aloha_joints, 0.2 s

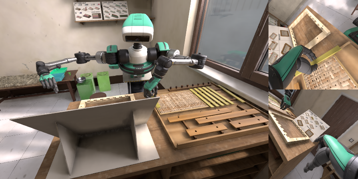R joints 115 115 -91 86 150 -71 -77, 413 -556 112, 38 30 -88, 69 54 48, 72, tips 15 -12 123, 15 105 124, 6 44 74, -10 40 66, -21 39 60. L joints 107 39 -78 104 98 -79 -19, 500 44 70, -1 23 -97, -9 97 23, 15, tips 15 -32 124, 24 -62 126, 6 -62 125, -10 -43 56, -22 -42 51. Torso joints 107. Base. Camera 1113 -103 476, -87 5 -49, 8 100 -4
[1.867, 0.677, -1.361, 1.821, 1.718, -1.370, -0.339, 0.16, 0.015, -0.032, 0.124, 0.024, -0.062, 0.126, 0.006, -0.062, 0.125, -0.010, -0.043, 0.056, -0.022, -0.042, 0.051, 2.002, 2.014, -1.596, 1.509, 2.619, -1.234, -1.339, 0.75, 0.015, -0.012, 0.123, 0.015, 0.105, 0.124, 0.006, 0.044, 0.074, -0.010, 0.040, 0.066, -0.021, 0.039, 0.060, 0.107, 0.000, 0.000, 0.000]

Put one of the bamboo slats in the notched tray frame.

[1.900, 0.502, -1.391, 1.721, 1.684, -1.362, -0.265, 0.00, 0.016, -0.044, 0.121, 0.023, -0.055, 0.124, 0.006, -0.056, 0.123, -0.011, -0.042, 0.056, -0.021, -0.041, 0.051, 2.003, 2.015, -1.591, 1.509, 2.619, -1.237, -1.336, 0.75, 0.015, -0.012, 0.123, 0.015, 0.106, 0.124, 0.006, 0.044, 0.074, -0.010, 0.040, 0.066, -0.021, 0.039, 0.060, 0.105, 0.000, 0.000, 0.000]
